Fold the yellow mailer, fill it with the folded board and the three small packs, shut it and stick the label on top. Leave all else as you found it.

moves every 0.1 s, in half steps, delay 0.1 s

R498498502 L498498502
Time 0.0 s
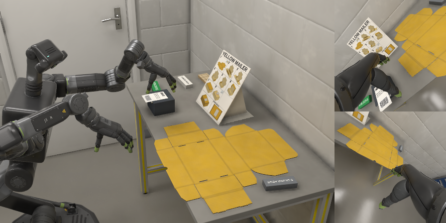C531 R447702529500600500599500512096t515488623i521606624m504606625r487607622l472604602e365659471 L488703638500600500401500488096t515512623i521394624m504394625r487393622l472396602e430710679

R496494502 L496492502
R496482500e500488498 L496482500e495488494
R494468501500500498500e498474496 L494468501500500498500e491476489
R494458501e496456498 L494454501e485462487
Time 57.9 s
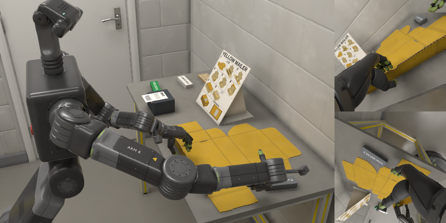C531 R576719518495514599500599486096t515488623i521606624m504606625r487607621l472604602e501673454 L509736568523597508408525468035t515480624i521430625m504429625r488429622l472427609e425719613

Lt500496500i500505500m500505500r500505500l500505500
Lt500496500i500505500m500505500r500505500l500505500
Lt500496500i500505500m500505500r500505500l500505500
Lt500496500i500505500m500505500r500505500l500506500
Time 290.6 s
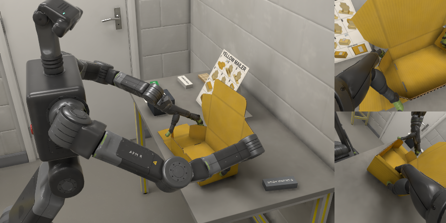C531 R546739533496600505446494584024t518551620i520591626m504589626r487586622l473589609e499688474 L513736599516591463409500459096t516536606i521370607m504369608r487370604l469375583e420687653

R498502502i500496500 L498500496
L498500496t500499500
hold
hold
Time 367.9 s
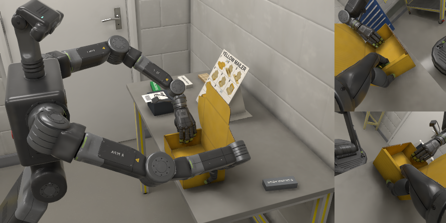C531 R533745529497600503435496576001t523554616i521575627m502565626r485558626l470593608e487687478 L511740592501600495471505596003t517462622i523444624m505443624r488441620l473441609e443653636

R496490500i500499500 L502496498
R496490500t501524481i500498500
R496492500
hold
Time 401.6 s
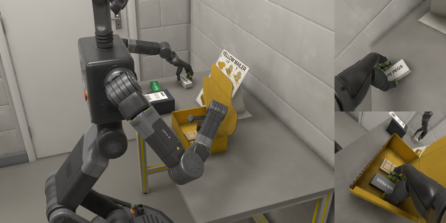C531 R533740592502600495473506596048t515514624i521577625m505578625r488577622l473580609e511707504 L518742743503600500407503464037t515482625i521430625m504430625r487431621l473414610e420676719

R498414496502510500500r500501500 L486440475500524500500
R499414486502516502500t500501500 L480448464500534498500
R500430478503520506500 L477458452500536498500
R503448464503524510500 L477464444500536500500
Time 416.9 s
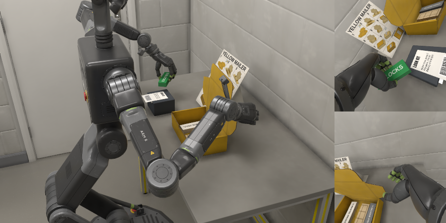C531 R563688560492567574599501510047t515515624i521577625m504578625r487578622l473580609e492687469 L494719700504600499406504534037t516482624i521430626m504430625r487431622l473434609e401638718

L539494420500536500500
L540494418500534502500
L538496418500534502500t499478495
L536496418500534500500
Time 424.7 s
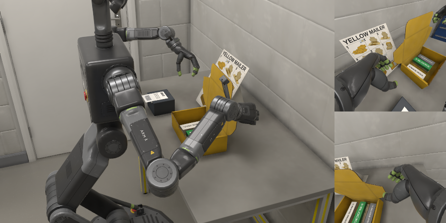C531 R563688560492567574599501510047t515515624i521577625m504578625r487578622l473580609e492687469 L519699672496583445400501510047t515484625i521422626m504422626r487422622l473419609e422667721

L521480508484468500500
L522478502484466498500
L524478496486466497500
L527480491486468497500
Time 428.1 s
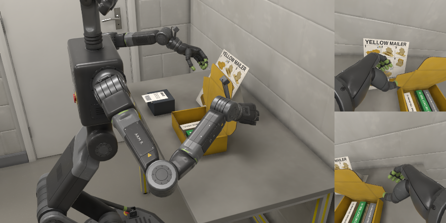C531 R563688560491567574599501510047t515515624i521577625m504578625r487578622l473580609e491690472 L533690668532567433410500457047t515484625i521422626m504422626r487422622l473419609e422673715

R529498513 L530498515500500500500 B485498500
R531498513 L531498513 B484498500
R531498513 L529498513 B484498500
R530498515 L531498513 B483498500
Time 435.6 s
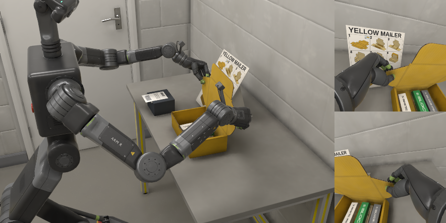C531 R562701573492567574599500510000t515537624i522551625m504551625r488552622l473549609e480696492 L539702655532567433410500456000t515462624i521448625m504447625r487448622l473450610e424684684

R492498497502506500500 L492498497498494498500
R486496497502510500500 L485498495498488498500
R480496496502516500500 L481498494498484500500
R476498496504520500500 L479498490498480498500
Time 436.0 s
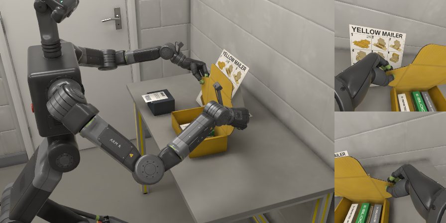C531 R560701573496566575600500505000t515537624i522551625m504551625r488552622l473549609e479697491 L537702655537566435413501451000t515462624i521449625m504447625r487447622l473450610e422685685

R476498498504522500500 L477498488496478498500r501504498
R474498500504524500500 L477498486496478498500
R472498503506526499500 L477498486496476498500
R472500503506524499500 L478498484496476496500
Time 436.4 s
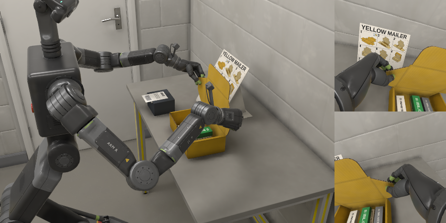C531 R556701572509565576599499489000t515538624i522551625m504551625r487552622l473549609e474702490 L533702653547565440421500439000t515462624i521449625m504447625r487447622l473450610e417688686

R472502505506524499500i499494498r501496498 L480498482496476496500e489524489
R475502508506524499500 L484498477496476496500
R475502510506522499500 L486498477496478496500
R479502510504518502500 L488498477496482496500
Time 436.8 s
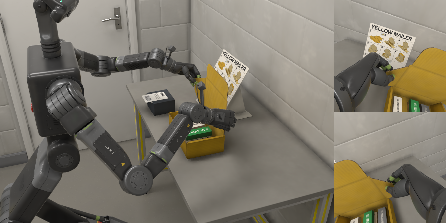C531 R552701572523562575596499472000t515538624i522551625m504551625r488552621l473549609e469708492 L530702651558562448433501426000t515462624i521448625m504447625r487448622l473450610e414693684

R483502510504514502500i499493497r500499499 L490498481496488498500
R489502509502510500500 L495498484498492498500
hold
R495502507 L499498490500498500500i500508497m500503499r500501499
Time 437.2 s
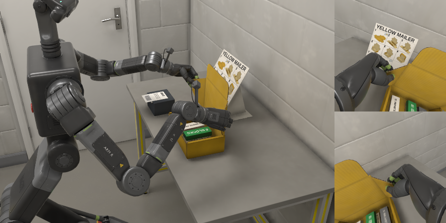C531 R550701573530560574593499463000t515538624i521551625m504551625r488551621l473549609e466712495 L528702650564560452439501420000t515461624i521448625m504448624r488449621l473450610e413697681

L499498490498500500500
hold
L501498492
hold
R494502505502500502500t501512496i499492497r500501500 L499498490500500500500
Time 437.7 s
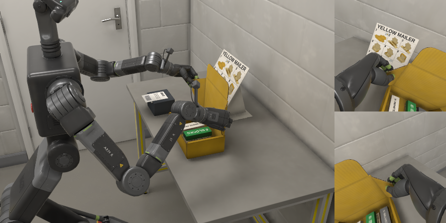C531 R550701573530560574593499463000t515538624i521552625m504551625r488551621l473549609e466712496 L528702649564560452440500420000t515461624i522448625m504448624r487449621l473450610e413697681

R493502507502504502500e498502504 L497498488500498498500
R489502509502508500500 L495500486500494498500t501490497r501500500
R485502509502510500500 L492500483498488498500
R481502512504514500500 L488500479498484496500
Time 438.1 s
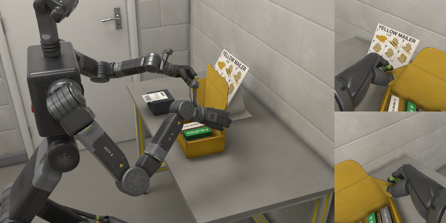C531 R549701573534559573591500458000t515538624i521552625m504551625r488552621l473549609e465712496 L528702649567559455443501418000t515461624i522448625m504448624r488448621l473450610e413698680

R477502512506518497500 L486500477498482496500
R475502514506520497500 L486500477498480496500
R477502516506520497500 L486500477496480496500e509524471
R477502516506520497500 L486500475495478494500
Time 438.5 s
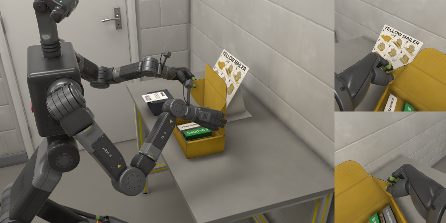C531 R545701575544556570585500447000t515538624i521552625m504551625r488552621l473549609e461716501 L525702646574557464455501410000t515461624i522447626m504448624r488448621l473450610e413703675

R477504514506520497500 L488500475497478494500
R477506514506520497500 L487500473499480494500
R477506514506520495500e479514534 L489502473499482494500
R477506516506520495500e488508523 L489504473497480492500
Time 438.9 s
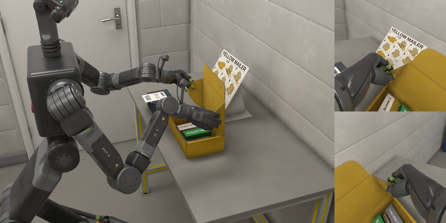C531 R542702576555553565576501435000t516538624i521552626m504551625r488552621l473549609e457720509 L523703643581553475470500405000t515461624i522447626m504448624r488449621l473450610e415708669

R479506516506518495500e499502514 L491504473497480492500
R479506516506518495500e505498508 L491506473497480492500
R477508514505518493500e505498506 L489508473499480492500
R475510512507516491500t499512496i499490496m501498499 L485510473499484488500
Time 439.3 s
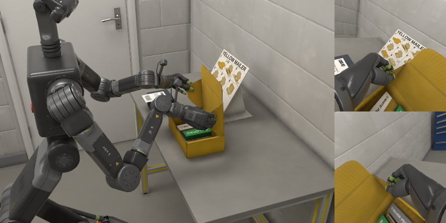C531 R539702579566548558566501425000t516538624i521552626m504551625r488552621l473549609e456721512 L521704640587548486484500401000t516462624i522447626m504448624r488449621l473450610e417713661

R473514511509512489500e487506495 L482512476499488486500
R473516509509508489500e491504485 L482516478499492486500
R476516504507504489500 L484516477499494486500
R482514506505502493500e491504491 L488514479499498490500
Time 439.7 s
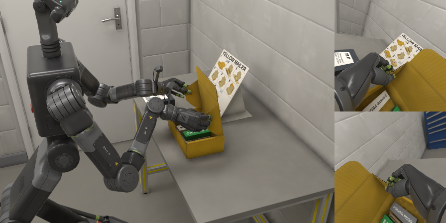C531 R534704579574539555559501419000t516538624i521553626m505551625r488552621l473549609e454722511 L518705637592539494494500400000t516462624i522446626m504448624r488449621l473450610e414717656

R488510505 L493510485500500496500
R495506507502500500500 L497506488
R497506506500498500500 L501506490500502500500
R499504506
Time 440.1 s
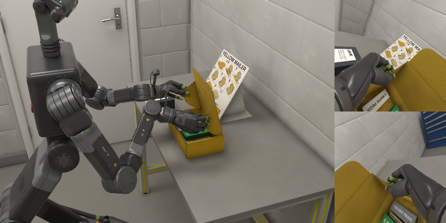C531 R533705579577535554557501418000t516538624i521553626m505551625r488552621l473549609e452723510 L517706636594535496496500400000t516461624i522446626m504448625r488449621l473450610e412719654

hold
hold
R498506504 L501506492
R494508505500498500500 L497508490e499498506
R490512503502498498500 L493512489500504498500
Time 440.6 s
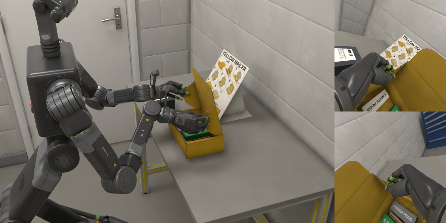C531 R532706579577535554557501418000t516538624i521553626m505551625r488552621l473549609e452723510 L516707636594535497496500400000t516462624i522446626m504448625r488449621l473450610e412719653

R486516503502498496500 L491516489500504496500
R484522502502496496500 L487520487499504494500
R482524502504496496500 L485522485499504494500
R482526502504496496500 L485526485497504494500
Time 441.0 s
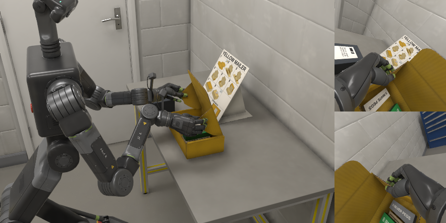C531 R530708578578531555557500418000t516538624i521553626m505552625r488552621l473549609e449724508 L514709635595530496496500400000t516461624i522446626m504447625r488449621l473450610e409720654

R484528502503498494500 L487528487497504494500t499491496i498510496m501504497r499499500
R484530502503498494500 L489530487500504496500
R484530502504496496500 L489530489500504496500
R488526501502496498500 L491526491500504496500
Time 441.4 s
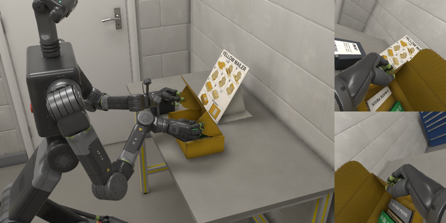C531 R527712577580524555557500418000t515538624i522553626m505552625r488552621l473549609e445725505 L511713634597525496496500400000t515462623i522446626m505447624r487448621l473450610e404722654

R490524501502496498500e493500487 L493524493500504496500
R494518505 L497520492
R496514504500498500500 L499514494
L503510494500502502500
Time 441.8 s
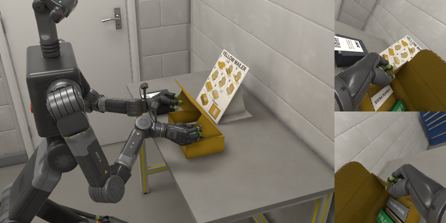C531 R525715577580521556558500418000t515538624i522553626m505552625r488552621l473549609e442726502 L509716633598521495495500400000t515462623i522446626m505447624r487448621l473450610e400723654

hold
Lt501490497
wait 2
Rt500506498i499495498m500498499 Lt502486495i498514494m500505498
Rt500499500i500499500m500499500 Lt502485495
Ri500501500m500501500r500501500l500501500
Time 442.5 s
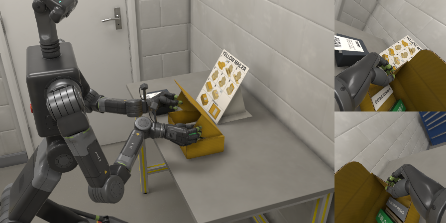C531 R525715577580521556558500418001t515537624i521553626m505553625r488552621l473549609e442726502 L509716633598521496495500400000t515462623i520446626m505447624r487448621l473450610e400723654

Rt500499500i500501500m500502500r500502500l500502500 Lr501501500
Rt500498500i500502500m500503500r500503500l500503500
Rt500497500i500502500m500503500r500504500l500504500
Rt500492500i500513500m500510500r500510501l499511500
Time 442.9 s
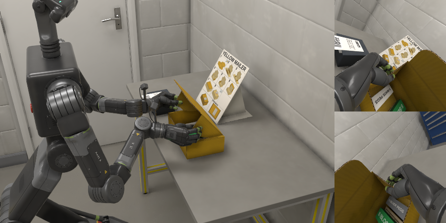C531 R524716577579522557558500419006t515535624i522557626m505555626r488555621l473552609e442726502 L509716633598521496495500400000t515461623i519446625m505447624r488448621l473450610e400723654

Rt500491500i500514498m500512500r500510501l500514500
Rt500494500i499513497r500509501
Ri499503499m499505499l500508500
Ri500498501m499501500l500505500
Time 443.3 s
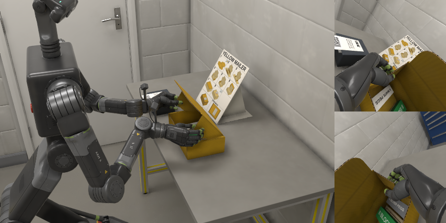C531 R525716577579522557558500419028t515527624i521571624m504567626r488566622l472566609e442726502 L509716633598521495495500400000t515461624i519447625m505447624r488448621l473450610e400723654

Ri500496501r500501500
Rm500499500
hold
R496500498
R490500497i500498500 L502504498500500502500
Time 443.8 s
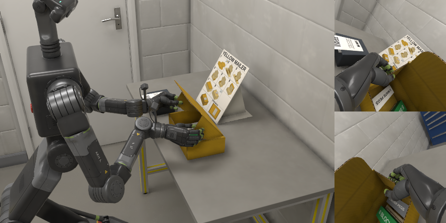C531 R525716577579522557558500419027t515526624i521568625m504568625r488568622l472570609e442726502 L509716633598521495495500400000t515462624i519447625m505448624r488448621l473450610e400723654

R477498494 L500504498500496502500
R465498487 L500502498500492502500
R456494482 L500500498500488502500e513504485
R456490478500498500500 L498500498500488502500
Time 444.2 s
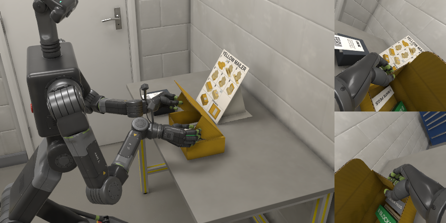C531 R521716576579522557558500419027t515526624i521568626m504568625r488568622l472570609e439726500 L509716633598521498498500400000t515462624i519448625m505448624r488448621l473450610e400723652

R465486473498492502500e488492455 L498498498500488502500
R477484466495486507500 L496498500500488502500
R489482465493484509500i500501500 L498496500500488500500
R495484472495488507500 L498498500500492500500
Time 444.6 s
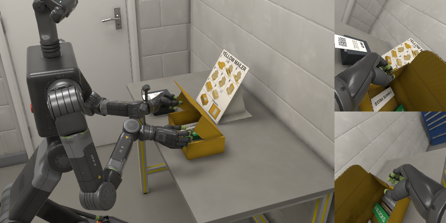C531 R513714571576525560562500422026t515526624i521567625m504568625r488568622l472570609e436725492 L509716633597522506506500400000t515462624i519448625m505448624r488448621l473450610e403724649

R498488484496492504500 L500498500500496500500
Lt502485495i501511496m500505498r500502499l500501500
hold
hold
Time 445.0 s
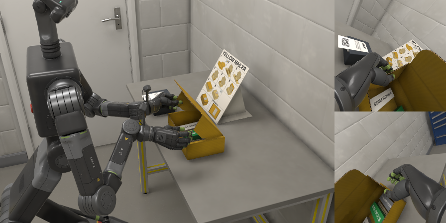C531 R512712567571529564567500426026t515526624i521568625m504568625r488568622l472570609e437723485 L509716633597522510510500401000t515462624i520448625m505448624r488448621l473450610e404724647

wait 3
R500500502 L500500502
R502500502 L502502502
hold
hold
R500500502
hold
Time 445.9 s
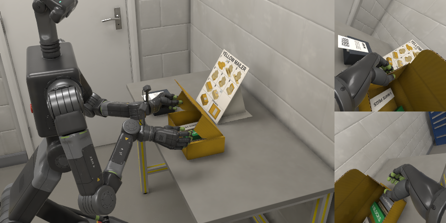C531 R512712567571529564567500426026t515526624i521568625m504568625r488568622l472570609e437723485 L509716633597522510510500401000t516462624i522449625m505448624r488449620l473451610e404724647

Rt500502500i500497500m500497500r500497500l500497500
R504496498498498502500t500504500i500495500m500495500r500494500l500495500
R505492493496494504500t500504500i500495500m500495500l500495500
R511482485493490507500t500504500i500495500m500495500r500494500l500494500
R514476477487486509500t500504500i500495500m500495500r500494500l500494500
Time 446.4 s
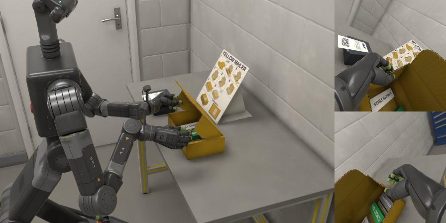C531 R513711566569531566569500428017t515530624i521562625m504563625r488562622l472564609e438722484 L509716633597522510510500401000t516462624i522449625m505449624r488449620l473451610e404724647

R517466472483482514500i500495500m500495500r500494500l500494500e547456447
R519460472481478516500t500504500i500494500m500495500r500494500l501494500
R518456476479476516500t500504500i500494500m500495500r500494500l501494500
R516458482479476516500t500504500i500494500m500495500
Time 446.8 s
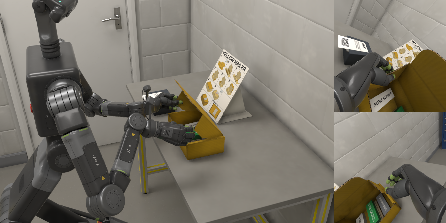C531 R516705561556545569578499437006t515534624i521556626m504556625r488554622l472556610e446714475 L509716633597522510510500401000t516462624i522449625m505448624r488449620l473451610e404724647

R515456489479476516500t500504500m500495500
R514456495477476516500t500504500
R512456503475478514500t500504500
R511454509475478510500t500505500
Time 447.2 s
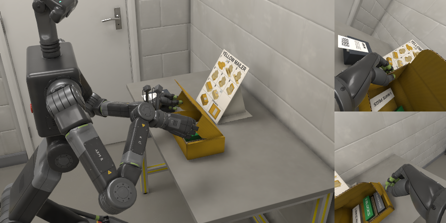C531 R518697558539560569587500451000t515539624i521551626m504551625r488551622l473553609e457703469 L509716633597522510510500401000t516462624i522449625m505448624r488449620l473451610e404724647

R513450513475478508500t501505498i500496498m500498499e563452512
R514450517475476508500t501511496i499493497m501497498
R514450521475476510500t502517493i499489496m501496498
R512454523475476510500t502518493i499489496m500496498
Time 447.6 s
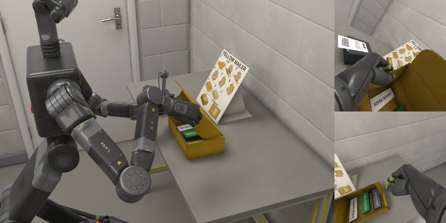C531 R520688560525574563594498465000t515542624i521551625m504549625r488551622l473553609e470694471 L509716633597522510510500401000t516462624i522449625m505448624r488449620l473451610e404724647

R510456525475478508500t502517493i499488495m500496498
R509460529475478508500 L500500502
R507466531475478508500t503516493i498489495
R503474536474478506500
